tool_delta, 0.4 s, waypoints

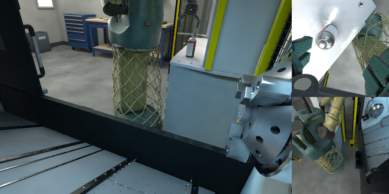R 309 129 1316, 2 99 17, -99 0 11, 112. Camera 815, 2 48 88, 100 -4 0

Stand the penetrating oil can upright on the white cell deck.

done
